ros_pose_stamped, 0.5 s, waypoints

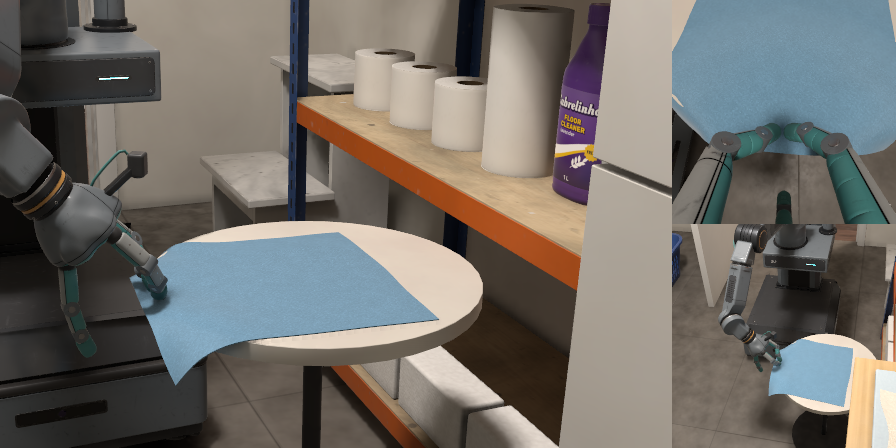R 657 59 476, -1 65 -76, 88 -36 -32, 59, tips 0 -12 147, 9 3 147, -79 45 142. Camera 1645 -152 896, -87 38 -32, 39 92 3
pose: {position: {x: 0.6567, y: 0.0585, z: 0.4755}, orientation: {x: -0.807, y: -0.480, z: -0.170, w: 0.300}}
gripper: {position: 0.0590}
thumb: {thumb_x: 0.0000, thumb_y: -0.0122, thumb_z: 0.1468}
index: {index_x: 0.0088, index_y: 0.0035, index_z: 0.1469}
middle: {middle_x: -0.0787, middle_y: 0.0454, middle_z: 0.1423}

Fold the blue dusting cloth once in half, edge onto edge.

pose: {position: {x: 0.6553, y: 0.0591, z: 0.4725}, orientation: {x: -0.807, y: -0.481, z: -0.167, w: 0.299}}
gripper: {position: 0.0463}
thumb: {thumb_x: 0.0000, thumb_y: -0.0123, thumb_z: 0.1460}
index: {index_x: 0.0109, index_y: 0.0189, index_z: 0.1463}
middle: {middle_x: -0.0503, middle_y: 0.0289, middle_z: 0.1527}
